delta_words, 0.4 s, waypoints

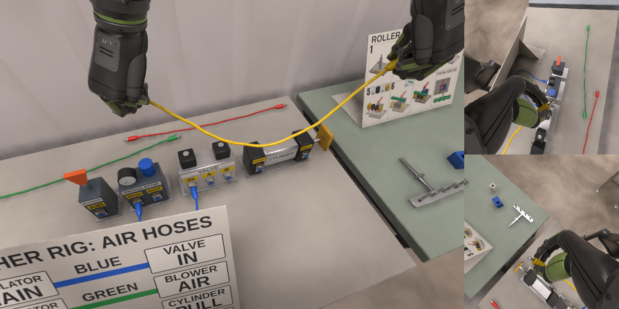R 304 227 386, -2 86 52, 52 45 -73, 9, tips 14 33 125, 24 57 125, 7 58 126, -10 43 55, -22 42 51. L -173 258 333, 1 87 50, 44 -45 77, 10, tips 15 -34 124, 23 -59 125, 6 -59 125, -10 -43 56, -22 -42 51. Base. Camera 600, 0 79 61, 100 0 0

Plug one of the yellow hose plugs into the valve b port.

R right 90 down 46 away 83 ccw 11 close 9t504529488i497486494m499486493r500500500l500500500 L right 122 down 86 away 12 tipnear 3 cw 11 tipright 4 close 10t503473489i498513495m500515493r500500500l500500500 B500500500
